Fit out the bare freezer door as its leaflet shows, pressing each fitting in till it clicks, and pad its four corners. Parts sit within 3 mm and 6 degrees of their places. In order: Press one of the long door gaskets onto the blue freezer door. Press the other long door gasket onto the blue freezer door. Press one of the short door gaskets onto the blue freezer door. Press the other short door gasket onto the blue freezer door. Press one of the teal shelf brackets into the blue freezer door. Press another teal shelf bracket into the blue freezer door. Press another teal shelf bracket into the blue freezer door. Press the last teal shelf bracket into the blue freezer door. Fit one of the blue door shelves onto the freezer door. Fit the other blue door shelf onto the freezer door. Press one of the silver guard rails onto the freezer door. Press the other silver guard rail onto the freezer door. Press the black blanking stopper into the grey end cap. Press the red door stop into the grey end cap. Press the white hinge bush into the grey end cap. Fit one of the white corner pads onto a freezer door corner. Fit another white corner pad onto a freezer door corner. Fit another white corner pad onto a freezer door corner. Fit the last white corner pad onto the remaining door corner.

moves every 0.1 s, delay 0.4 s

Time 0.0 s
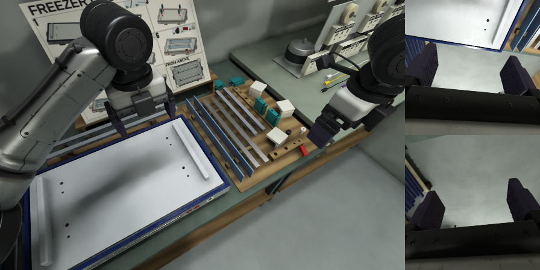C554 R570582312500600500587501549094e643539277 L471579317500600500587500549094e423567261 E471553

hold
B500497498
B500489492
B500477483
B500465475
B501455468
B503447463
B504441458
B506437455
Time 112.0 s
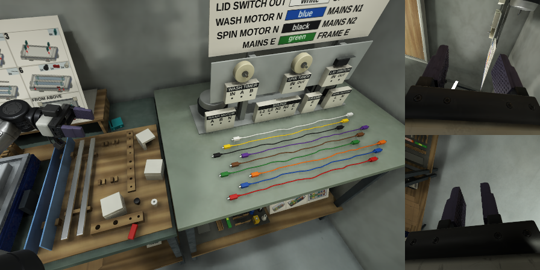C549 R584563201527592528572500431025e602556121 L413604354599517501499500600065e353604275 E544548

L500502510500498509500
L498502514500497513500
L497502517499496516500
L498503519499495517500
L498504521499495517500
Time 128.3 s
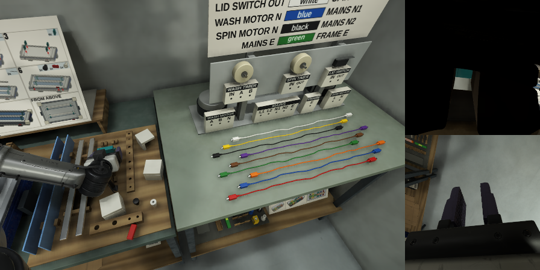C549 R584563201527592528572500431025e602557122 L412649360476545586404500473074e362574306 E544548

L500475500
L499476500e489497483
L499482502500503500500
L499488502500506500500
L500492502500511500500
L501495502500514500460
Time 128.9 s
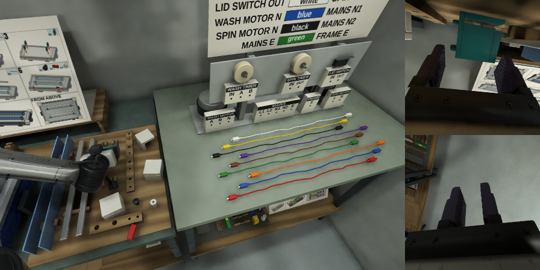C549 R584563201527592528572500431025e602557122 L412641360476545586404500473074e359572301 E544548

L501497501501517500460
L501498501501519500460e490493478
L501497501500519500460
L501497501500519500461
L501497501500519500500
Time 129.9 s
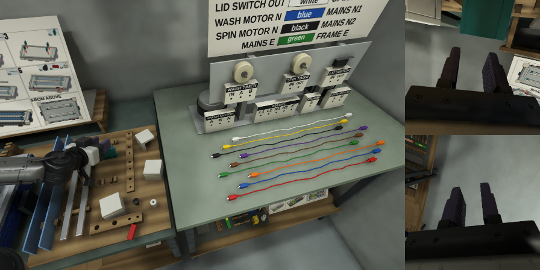C549 R584563201527592528572500431025e602557122 L412634361523545586403500526031e350565282 E544548

L500498499499518500500
L501499499499518500500
L501498500500519500500
L500498499500519500500e500530492
L500499498500519500500e502524499
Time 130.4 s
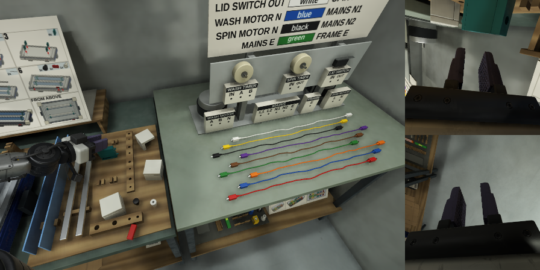C549 R584563201527592528572500431025e602557122 L412633361549545575416500555024e347569273 E544548

L501499499500519499500
L501499499500519499500
L500500498500519500500
L500500498500518500500
L500501499500515500500
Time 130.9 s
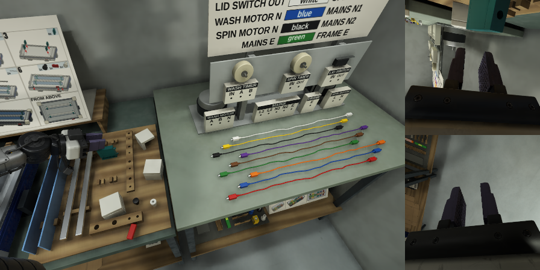C549 R584563201527592528572500431025e602557122 L412632360573545551443500582024e346583268 E544548

L499506501500510500500
L498510502500505500500
L498508501500502500500
hold
hold
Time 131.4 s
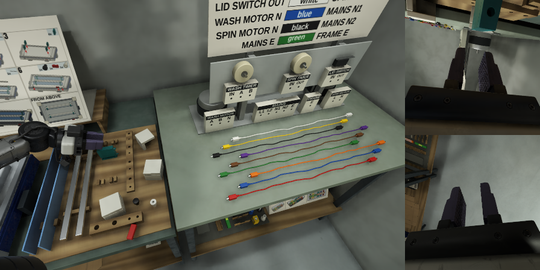C549 R584563201527592528572500431025e602556122 L412633360586545526471500596024e348589273 E544548

hold
L500509500
L499518500
L499521500
L500519500
L500516500
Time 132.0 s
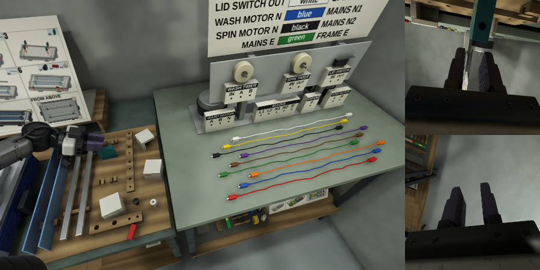C549 R584563201527592528572500431025e602557122 L411635360586545523474500596024e349590275 E544548

L499512500
L500510500499500501500
L500509500
L500505500500500500500
hold
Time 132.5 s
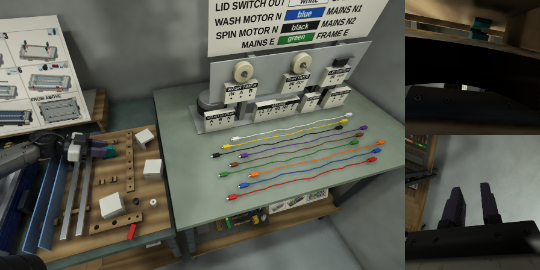C549 R584563201527592528572500431025e602556122 L411644360586545523474500596024e350594277 E544548

hold
L500500500500500500476
hold
hold
hold
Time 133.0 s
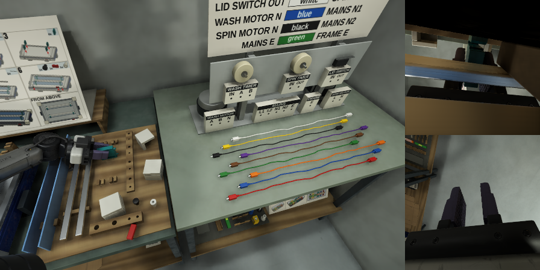C549 R584563201527592528572500431025e602556122 L411648360586545523474500596024e351595278 E544548

hold
hold
L500499500
L500492500
L500483500
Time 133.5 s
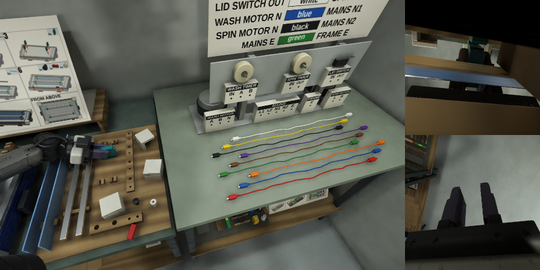C549 R584563201527592528572500431025e602556122 L411648360586545523474500596015e351595278 E544548

L499475500
L500470500
L501462500
L501454500
L500448500e495482492
L501447499e496485492
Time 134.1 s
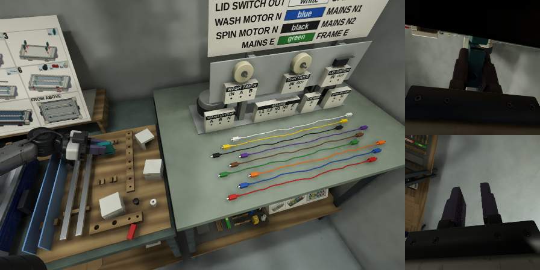C549 R584563201527592528572500431025e602557122 L411640360586545523474500596015e350592277 E544548

L504449495e496484491
L508455489e496486489
L515468479e496491485
L521481469
L522491465
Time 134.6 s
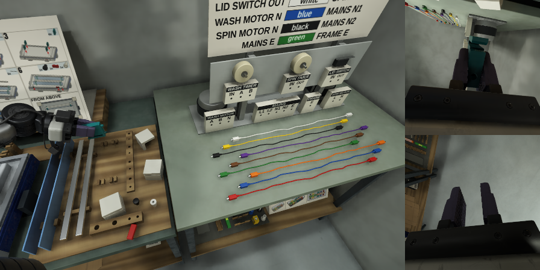C549 R584563201527592528572500431025e602557122 L412614360586546523473500596015e347583273 E544548

L519497469
L511499482
L504500494
hold
hold
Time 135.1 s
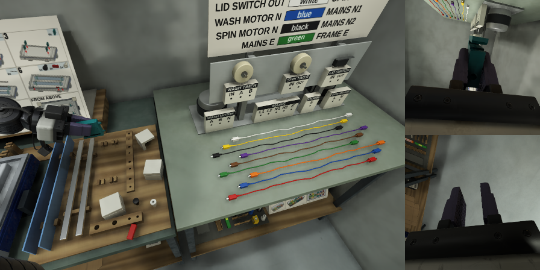C549 R584563201527592528572500431025e602557122 L420602346586545524473500596015e345577264 E544548

B499500501
B497502506
B494504516
B489507528
B484510539
B479513549
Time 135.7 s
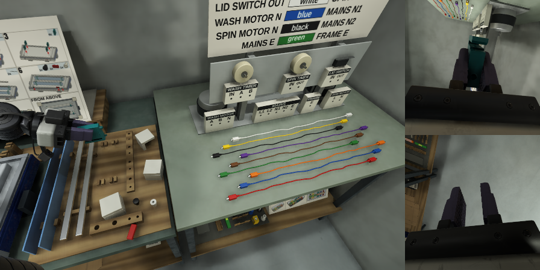C549 R584563201527592528572500431025e602557122 L422602343586545523474500596015e344576261 E544548

B476517559
B474521566
B473524572
B472526576
B472528578
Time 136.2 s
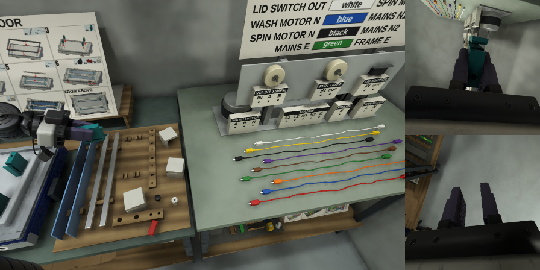C549 R584563201527592528572500431025e602557122 L422602343586545523474500596015e344576261 E544548

L500500499 B474531578
B477532578
B479532575
B482530570
B486528563
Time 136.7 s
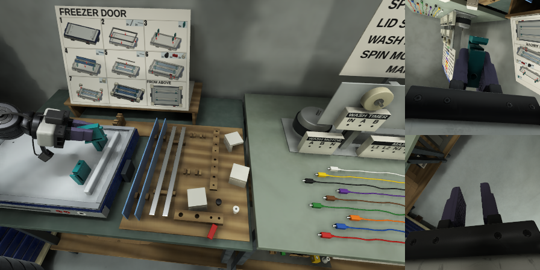C549 R584563201527592528572500431025e602557125 L422602343586545523474500596015e340576257 E544548

B490524555
B492520545
B494516535
B497511524
B499506512
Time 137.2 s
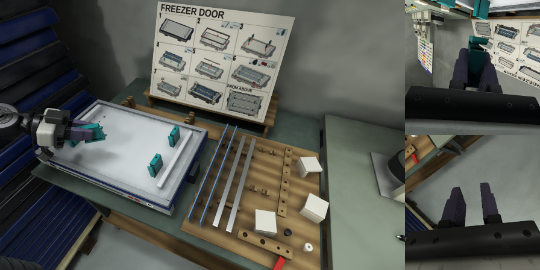C549 R584563201527592528572500431025e602557122 L422602343586545523474500596015e345576261 E544548

hold
hold
hold
hold
hold
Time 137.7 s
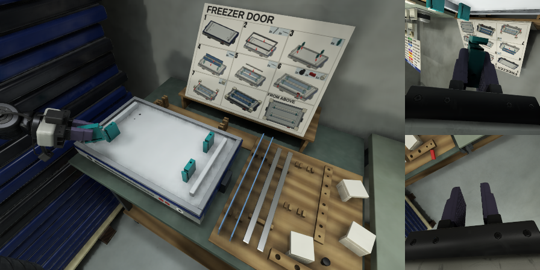C549 R584564201527592528572500431025e602557121 L422602343586545523474500596015e345576261 E544548

hold
L500501501
L501502506499498504500
L502504511498496508500
L502507516496494511500
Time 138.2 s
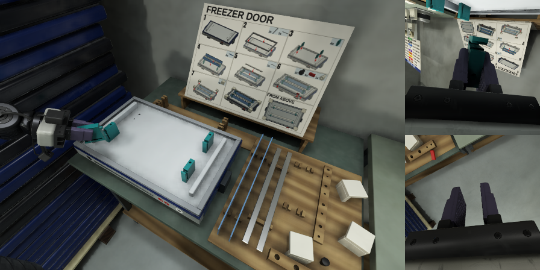C549 R584563201527592528572500431025e602557122 L422602343586545523474500596015e344576261 E544548

L502509519495493513500
L503509521495492515500
L504510522495492516500
L504510522494492515500
L503510522493492515500
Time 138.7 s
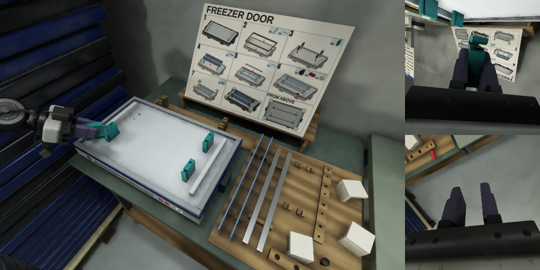C549 R584563201527592528572500431025e602557122 L423604347580554526469501595015e345569266 E544548

L502509522493491514500
L502509521492492514500
L502509520492492514500
L503509520492492514500
L503508520491492514500
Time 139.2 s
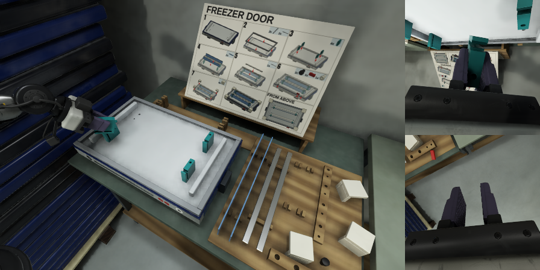C549 R584563201527592528572500431025e602557122 L425609359557577528455500589015e352553283 E544548

L503508520491491514500
L503508521490491513500
L503508521490492513500
L503508520490493513500
L503508520489492512500
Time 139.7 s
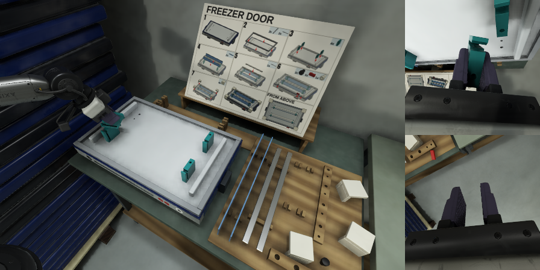C549 R584563201527592528572500431025e602557122 L426614370531592522442500582015e361552300 E544548

L503508520489492512500
L503508520488492512500
L504508519488492511500
L505507519488492511500
L505507519488493511500e546520525
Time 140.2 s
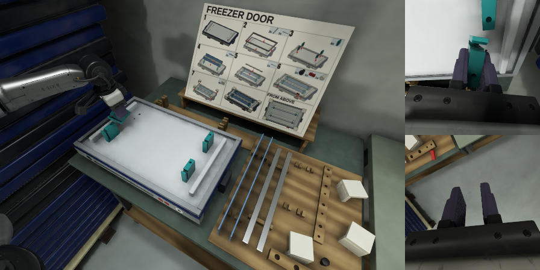C549 R584563201527592528572500431025e602557122 L428618381506600506430500571015e372569317 E544548

L505508519487493510500e547506524
L505506517487493509500e544491521
L504504515488494508500e542482518
L502502512490495507500e539480515
L501502508492495506500e536484513
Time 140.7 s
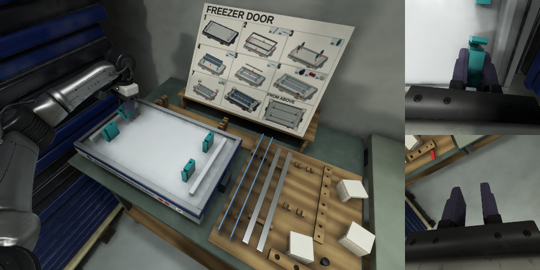C549 R584563201527592528572500431025e602557122 L430622390489598485421500561015e394587331 E544548

L501506508495496504500e533494508
L502512509e530501506
L502511506
hold
hold
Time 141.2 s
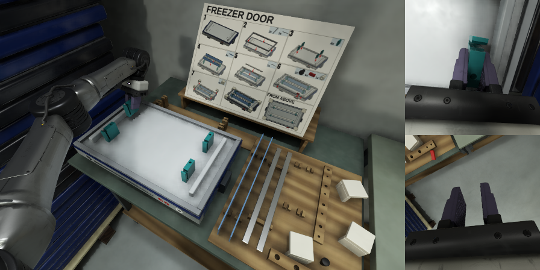C549 R584563201527592528572500431025e602557122 L432625398477589460413500550015e416580340 E544548

hold
L502503502
L503505502500501500500
L502505501
L500504501
